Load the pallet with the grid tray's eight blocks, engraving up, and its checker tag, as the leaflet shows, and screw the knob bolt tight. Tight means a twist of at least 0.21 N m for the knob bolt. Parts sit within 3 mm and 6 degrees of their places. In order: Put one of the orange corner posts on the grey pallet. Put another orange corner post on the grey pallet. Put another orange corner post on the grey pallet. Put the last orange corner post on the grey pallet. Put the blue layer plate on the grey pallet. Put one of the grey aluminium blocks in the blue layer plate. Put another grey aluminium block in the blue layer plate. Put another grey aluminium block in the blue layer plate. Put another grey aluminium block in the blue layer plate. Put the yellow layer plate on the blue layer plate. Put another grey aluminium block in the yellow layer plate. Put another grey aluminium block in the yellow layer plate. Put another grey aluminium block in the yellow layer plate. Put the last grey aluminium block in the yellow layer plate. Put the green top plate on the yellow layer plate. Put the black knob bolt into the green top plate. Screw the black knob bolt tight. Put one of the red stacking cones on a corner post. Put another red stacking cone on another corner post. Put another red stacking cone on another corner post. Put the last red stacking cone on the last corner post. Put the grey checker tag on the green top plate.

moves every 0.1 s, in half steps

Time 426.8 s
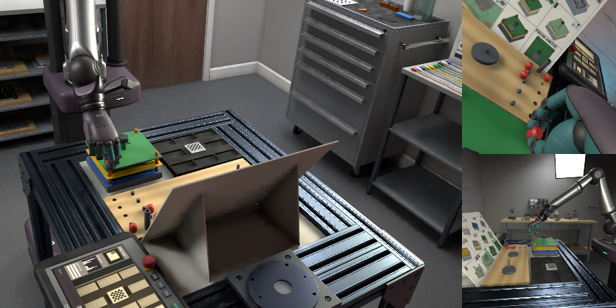C532 R439681508500600499552499414008t514534623i525556625m508559625r490543556l478541551e403578599

hold
hold
Rt504525490i497490496m498485493
Rt501509498i499497499m499495498
Rt500499500i500501500m501501500
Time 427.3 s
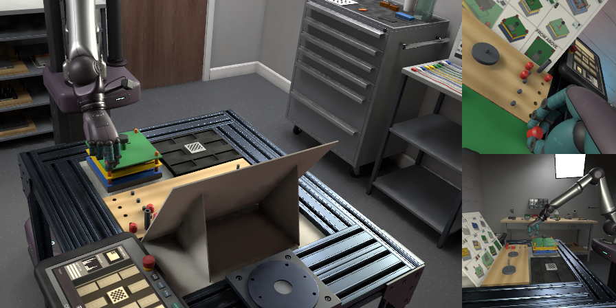C532 R439681508500600499552500414009t515534624i525556625m505558625r490543556l478541551e403578599

Rt500497500i500503500m502504500
Rt500496499i500505500m501506500
Rt500490500i500514500m500512500r500498503l500500503
Rt500490500i499514500r500499503l500499503
R498498502t500494500i499509500m499506500r500498506l501498506
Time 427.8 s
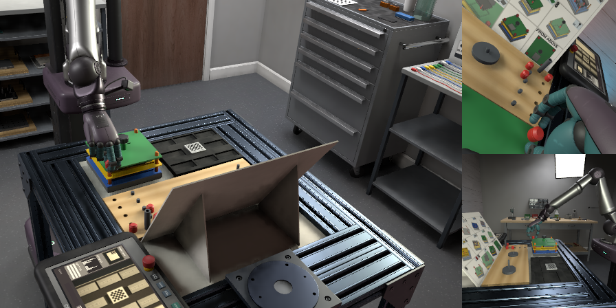C532 R439681508500600500552500414030t515524624i525568625m507570625r490542558l478541553e403578599

Rt500498500r500498506l501498506
Rt500501501i500499501r500499506l500499505
hold
R498496500m500499500r500500502
R500494500
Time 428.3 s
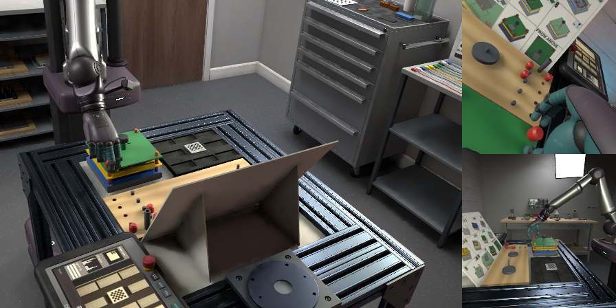C532 R439681508500600500552500414034t515523625i524571626m506571625r490541565l478539559e403578599

R500488500
R500482502
R500478502
R500476502
R500476502
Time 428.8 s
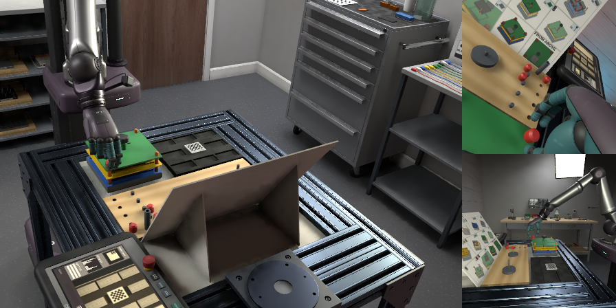C532 R439678508500600500552500414032t515523625i524570626m506570625r490540566l478539559e403578601

R500478500
R498482502
R498488502
R498492502
hold
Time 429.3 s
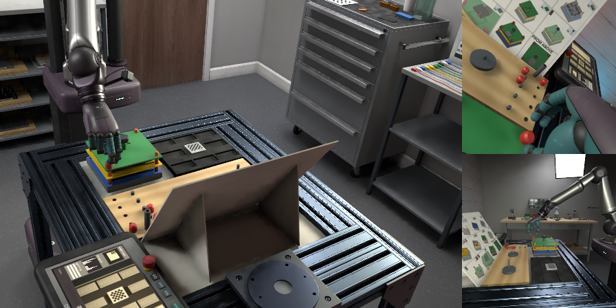C532 R439675508500600500552500414032t515523625i524570626m506570625r490540566l478539559e403577603

hold
hold
R500498500500496500500
R502496498500492500500
R507494493500484500500
R512494490500476500500
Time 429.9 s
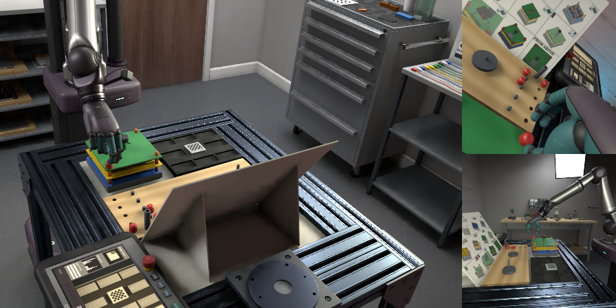C532 R440674507499600500555500417032t515523625i524570626m506570625r490540566l478539559e403577602

R518492486498466500500
R520492485498460500500
R523492483498458502500
R523494483498456502500
R525496483498456502500
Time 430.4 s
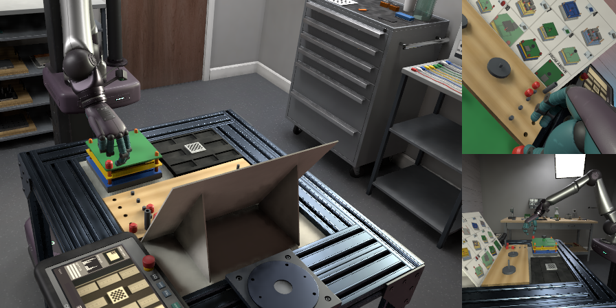C532 R444673504498600499575500434032t515523625i524570626m506570625r490540566l478539559e400580595

R523496483496456499500
R523496483496456499500
R525496483496456499500
R525498481498456502500
R525502481498456502500
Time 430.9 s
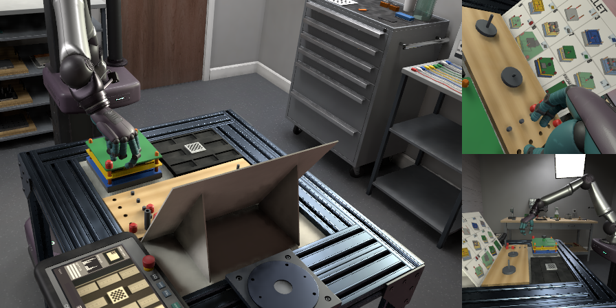C532 R449673500499600496592500460032t515523625i524570626m506570625r490540566l478539559e397585586

R523504481496456499500e503536450
R523506481496456499500
R523504483496456499500
R523504483496456499500
R521504483496456499500
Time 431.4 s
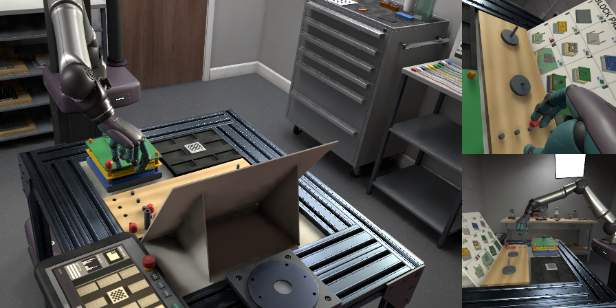C532 R454674496500600493599500490032t515523625i524570626m506570625r490540566l478539559e398592577

R521506483496456497500
R523506483496456499500
R525506481496456499500
R527506482498456500500
R525508479498456500500
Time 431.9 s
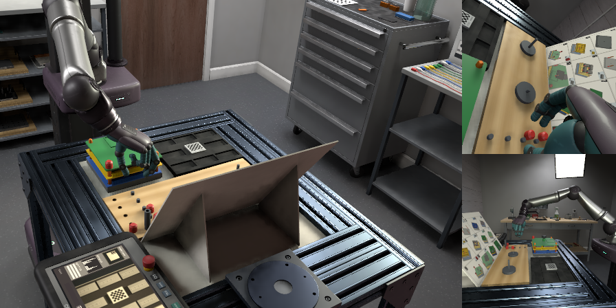C532 R459675492503600491598499520032t515523625i524570626m506570625r490540566l478539559e400603567

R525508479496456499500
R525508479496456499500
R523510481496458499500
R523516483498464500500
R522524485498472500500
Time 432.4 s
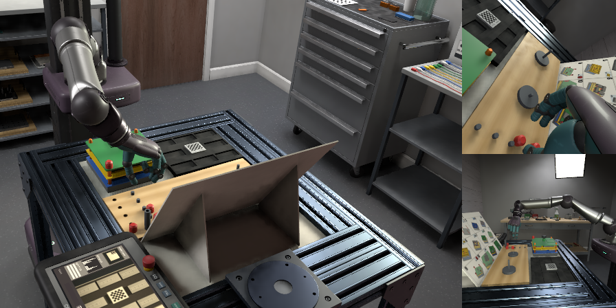C532 R465677487506599490588500548032t515523625i524570626m506570625r490540566l478539559e407619558

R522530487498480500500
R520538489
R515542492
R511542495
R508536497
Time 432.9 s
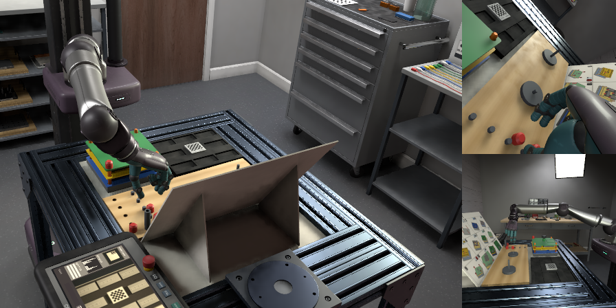C532 R469685485507599490583500556032t515523625i524570626m506570625r490540566l478539559e413631554

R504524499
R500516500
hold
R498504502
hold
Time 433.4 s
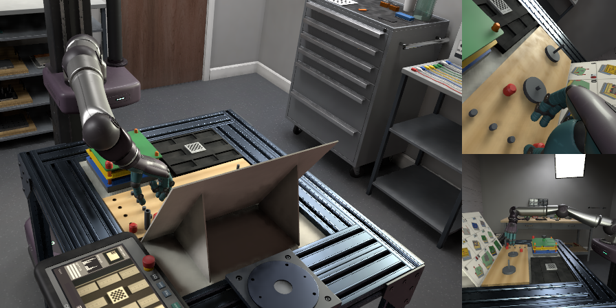C532 R469688484507599490583500556032t515523625i524570626m506570625r490540566l478539559e414634553

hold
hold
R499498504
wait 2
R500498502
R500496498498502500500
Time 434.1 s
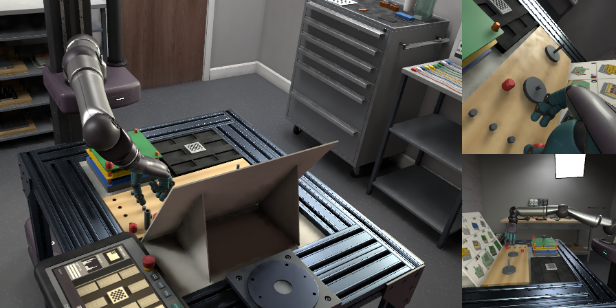C532 R469688484507599490583500556032t515523625i524570626m506570625r490540566l478539559e414634553

R501496494498506500500
R503496490498508498500
R504494488496510497500
R506494487496512497500
R508494487494512497500
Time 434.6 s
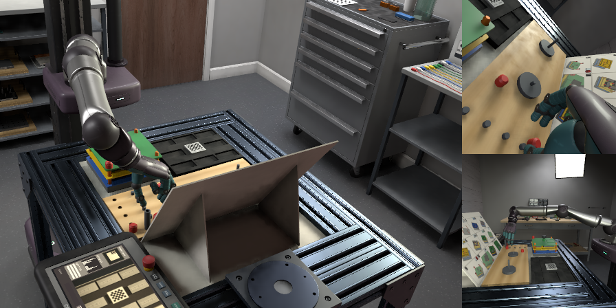C532 R471688482507599488586500551032t515523625i524570626m506570625r490540566l478539559e414634553

R508496487494512497500
R508498487496512497500
R506500487496512497500
R506502487496512497500
R508502487494512497500
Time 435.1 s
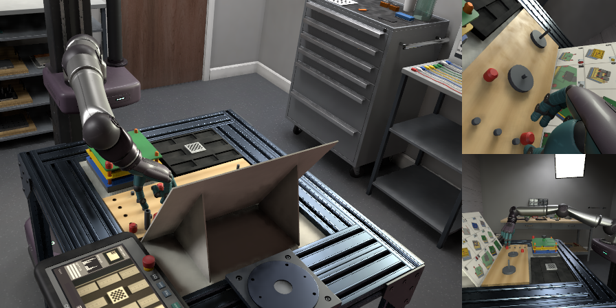C532 R472688479508599485590500544032t515523625i524570626m506570625r490540566l478539559e413633553

R506500489494510497500
R505500491496508499500
R503500494498506500500
R502500498498504500500
hold
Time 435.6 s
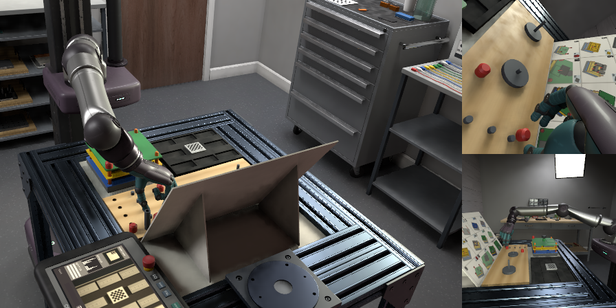C532 R473688476507598482592500539032t515523625i524570626m506570625r490540566l478539559e413632553

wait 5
R499498504
hold
hold
hold
R500502502
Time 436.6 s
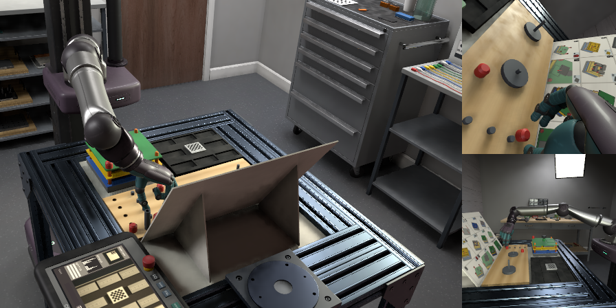C532 R474688476507598482592500539032t515523625i524570626m506570625r490540566l478539559e413631554

R500504502
R500508500
R500512500
R500516500
R500518500
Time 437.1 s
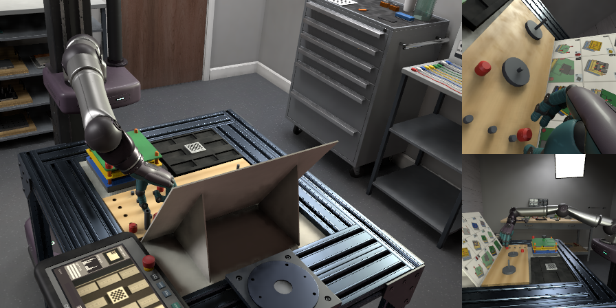C532 R474690476507598482592500539032t515523625i524570626m506570625r490540566l478539559e413633553

R500518502
R499516504
R497516504
R498512502
R500510502
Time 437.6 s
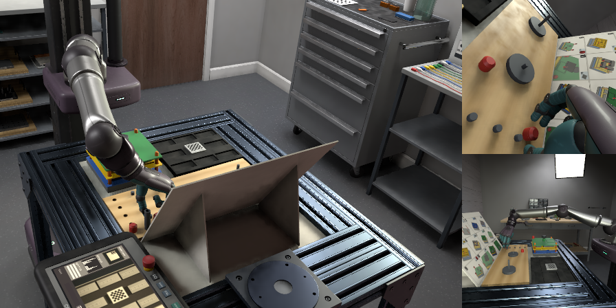C532 R474694476507598482592500539032t515523625i524570626m506570625r490540566l478539559e413634553

R500506502
hold
R499502504
hold
hold
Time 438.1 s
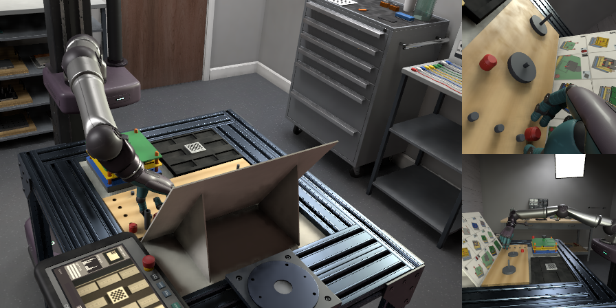C532 R474695476507598482592500539032t515523625i524570626m506570625r490540566l478539559e413634553

hold
Rt500506500i500494500m500496501
hold
Rt500506500i500493500m500495500
Rt500505500i500493500m500494500
Rt500505500i500493500m500494500
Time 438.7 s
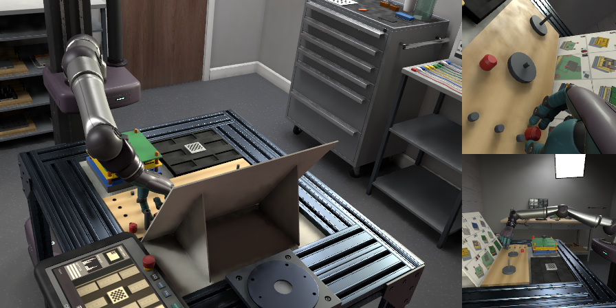C532 R474695476507598482592500539019t515530625i524563626m506565626r490540566l478539559e413634553

Rt500505500i500493500m500495500
Rt500501499i499497499m500494499
Rt500500499m500494499
Rt500503499i499496499m500499500
Rt501510498i499495499m500500499
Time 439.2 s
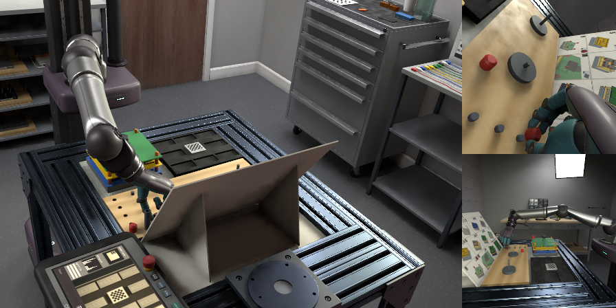C532 R474695476507598482592500539014t515530625i524558626m506558626r490540566l478539559e413634553

Rt501514497i499494499m500499499r500500497l501500497
Rt501512497m500497498
Ri499493498m500496498r500500497
Rm500495498r500500497l500500498
Rl500500498
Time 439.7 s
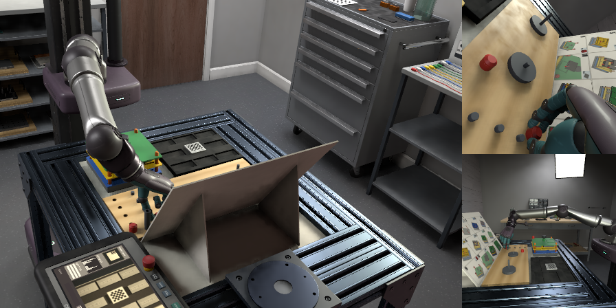C532 R474695476507598482592500539011t514533624i524558626m506560625r490540562l479539556e413634553

hold
R498498502t502510497r500500497l500501498
R498496502
R497492504
R499488504r500501498l500501498
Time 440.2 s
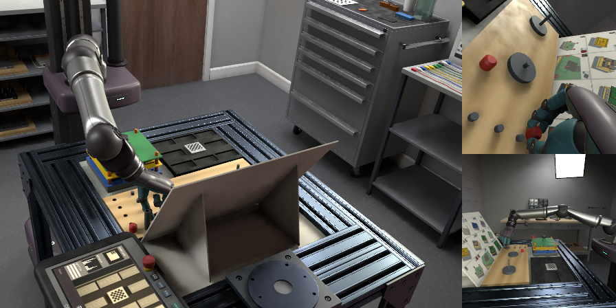C532 R474694476507598482592500539011t514533624i525558626m506560625r490540559l479540553e413634553

R497482504
R497480504
R497478504r500501499l500501499
R497480504
R497484504
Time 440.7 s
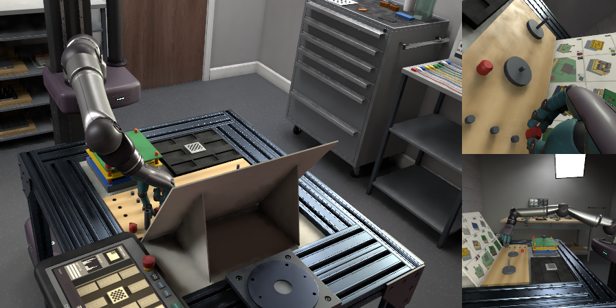C532 R474691477507598482592500539011t514533624i525558626m506560625r490541557l478542551e413632553

R497488504t503510497r499501499
hold
R498494502
hold
R500498502
Ri498492497r500501500
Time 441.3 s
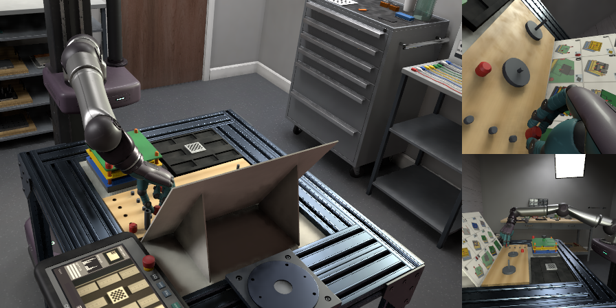C532 R474690477507598482592500539011t515533624i525558626m506559625r490542556l478542551e413632554

hold
hold
R497496504t502511497
R499492504
R499482506t502512497
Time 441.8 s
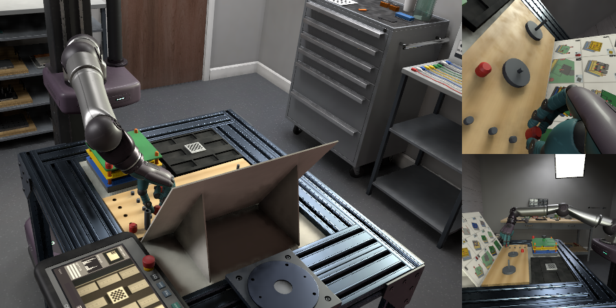C532 R474690477507598482592500539011t515533624i524558626m506559625r490543556l478542551e413631554

R501476510
R502468514
R501464518500502500500
R501464522500504500500
R500462526500506500500t502513496m500495498
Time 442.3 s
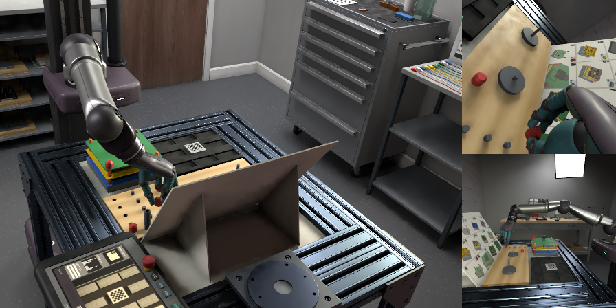C532 R474685479507598481592500538011t515533624i524558626m506559625r490543556l478542551e412625556

R499464532502510500500i498491497
R499466536502516500500
R496468540502520500500
R494470544502522500500
R494472544502524500500
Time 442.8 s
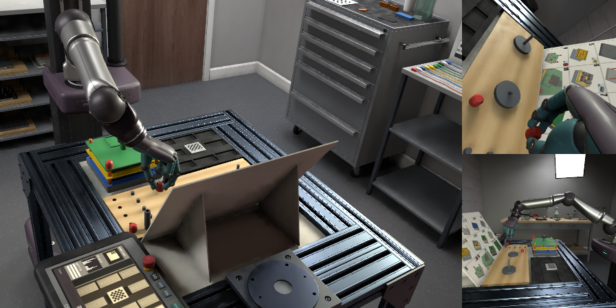C532 R474677486505598482596500528011t515533624i525558626m507559625r490543556l478542551e408611562

R495472546502524500500
R495474548502524498500
R495478548502526498500
R495484548503528496500
R495488548503530496500
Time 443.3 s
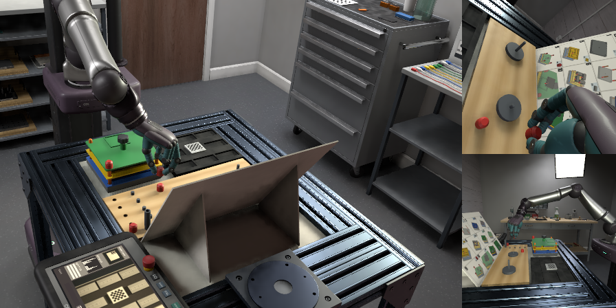C532 R474673494503598483599499512011t515533624i525558626m507559625r490543556l478542551e404598572

R493494548503532494500
R489498549505534495500
R489498551505534495500
R489496551505534495500
R489496551503534494500
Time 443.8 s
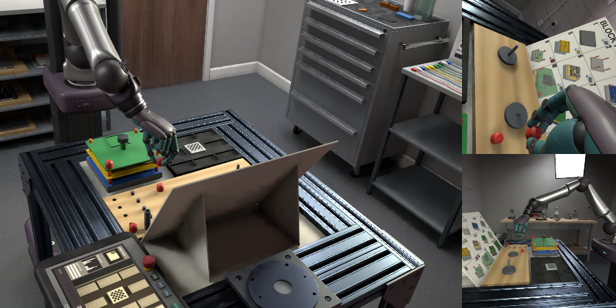C532 R472672503503599485599496490011t515533624i525558626m507559625r490543556l478542551e402588583

R489498549503532494500
R489500549503532492500
R489500547505532493500
R489498547505532495500
R491498547505532495500
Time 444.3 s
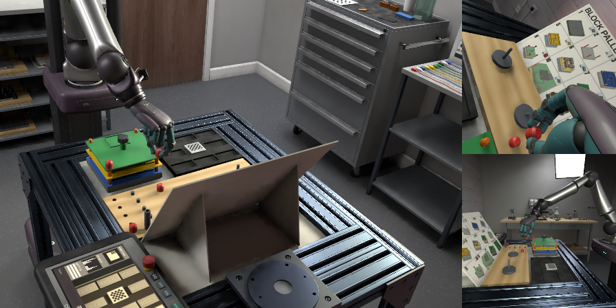C532 R470672514504599487593492465011t515533624i525558626m507559625r490543556l478542551e401581593

R491502547503528496500
R489504547503524496500
R490506545500520498500
R488508543500516498500
R491510537500512500500t501512497
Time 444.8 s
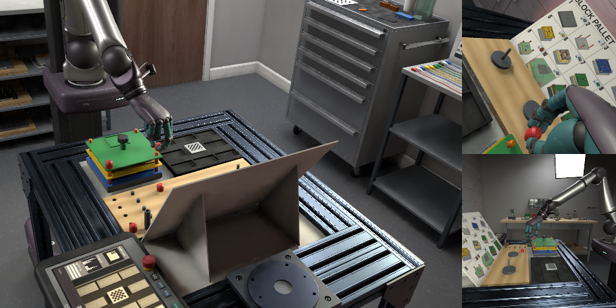C532 R469673523504599488586490450011t515533624i525558626m507559625r490543556l478542551e400577602

R494512531
R495510521500504500500
R496510512
R497508506500502500500
R497508504
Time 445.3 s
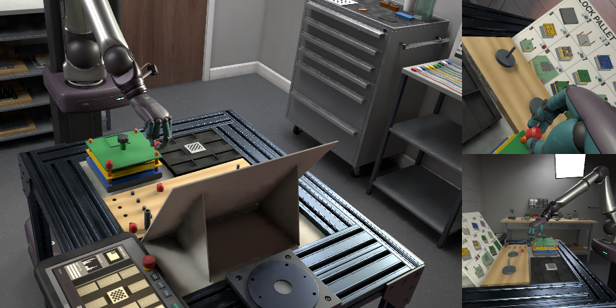C532 R468675527504599487584490447011t514533625i524557626m507559625r490543556l478542551e400576605

hold
R498502502
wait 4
R498498500
hold
hold
R496500499
hold
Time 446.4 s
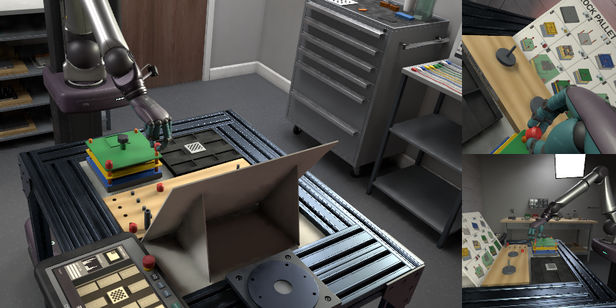C532 R468676527503599488584490446011t514533625i524557626m507559625r490543556l478542551e400576604

R496502499
R496504499t503513496i498492497
R496506499
R496506499
R496506499
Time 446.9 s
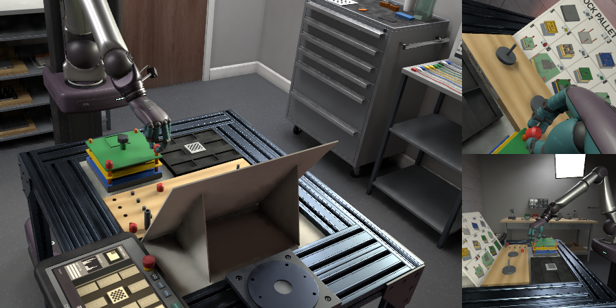C532 R467677527504599488584490446011t515533625i524558626m507559625r490543556l478542551e400576603

R496506499
hold
R498502502
hold
hold
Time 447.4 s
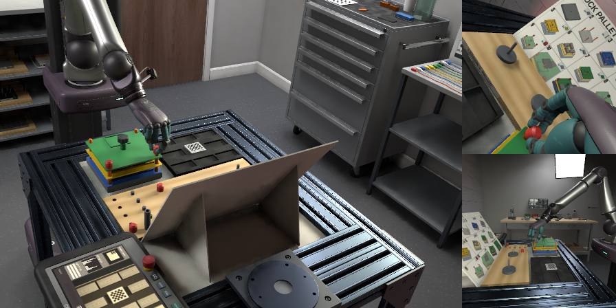C532 R467678526503599488584490446011t515533625i524558626m507559625r490543556l478542551e400576603

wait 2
R498500502
R498502502
R497504504
R500506502
R500506502
R500506502
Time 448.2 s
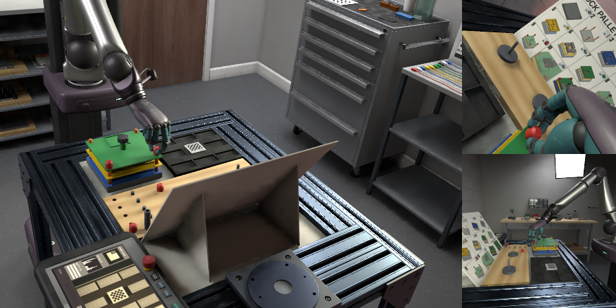C532 R467679527503599488584490446011t515533625i524558626m507559625r490543556l478542551e400577602

R498506502
R498506502
hold
R498502502
hold
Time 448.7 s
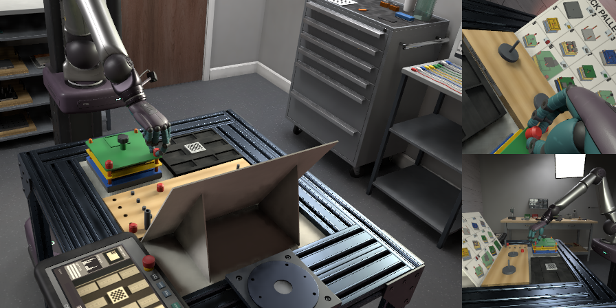C532 R467681527504599488584490446011t515533625i524558626m507559625r490543556l478542551e399577601

hold
R498502502
R498504502
hold
hold
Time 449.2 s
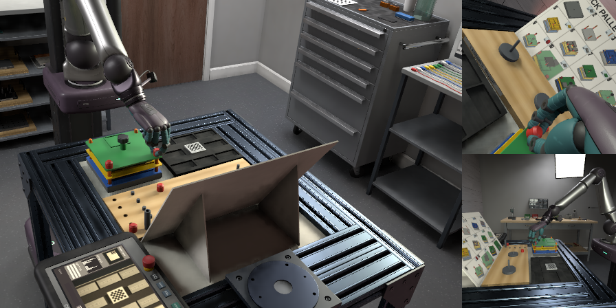C532 R467681527504599487584490446005t516537624i524555625m506558625r490543556l478542551e399577601

R498502502
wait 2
Rt500504499i499497499m500498499
Rt500499500i500499500m500499500
Rt500498500i500502500m500502500
Rt500495500i500504500m500504500
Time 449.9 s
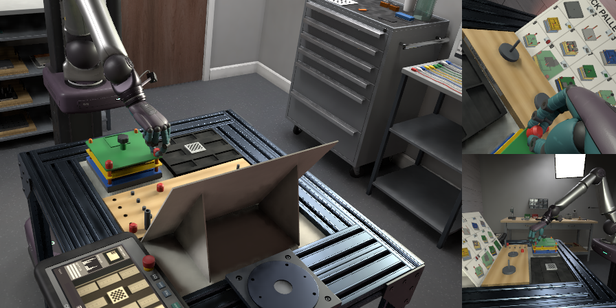C532 R467681527504599487584490446007t515536623i524557626m507558625r490543556l478542551e399577601

Rt500488501i501514500m500511500r500499502l500499501
Rt500484501i501515499r500500504l500500503
Rt500486501i499509500r500497507l501497505
Rr500498507l501498506
Rt500496501l501498505
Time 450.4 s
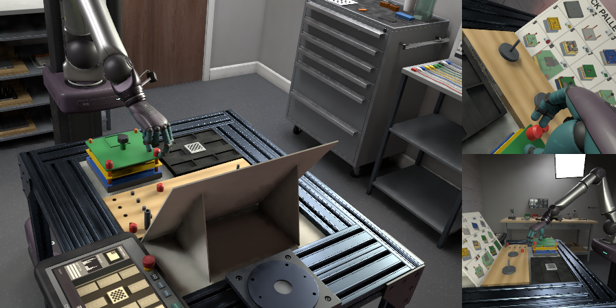C532 R467681527503599488584490446032t515523624i524571625m507569625r490541561l479540555e399577601

Ri500499500r500500503l500500504
Rt500499501l500500502
R500500500r500500501
R500496500
R498490500
R498482500
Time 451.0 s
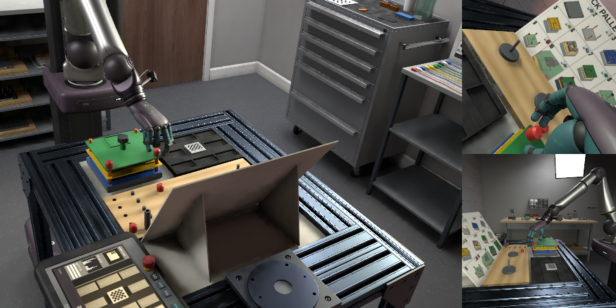C532 R467681527503599488584491446033t515522624i524570625m507569625r490540566l479539559e400577601

R498472500t500501500
R498468502
R497470504t500502500
R498474502
R498482502
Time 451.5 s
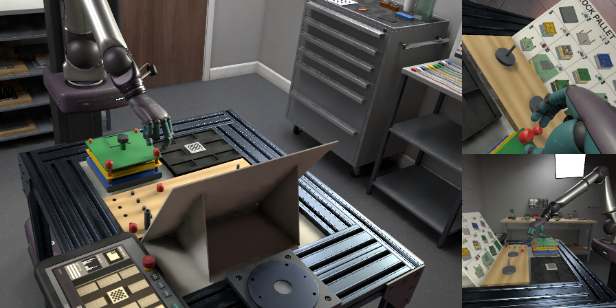C532 R467675527504599487584490446031t515524625i524570625m507569625r490540566l479539559e400575605

hold
hold
R498496500
hold
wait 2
R498498498502502500500
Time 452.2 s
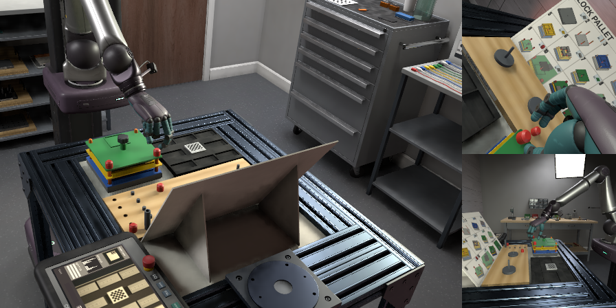C532 R467674527503599488584490446031t515524625i524570625m507569625r490540566l479539559e400575606

R501498492502506500500
R505496480506512503500
R508494471508518503500
R512492461509524505500
R512492455509528505500
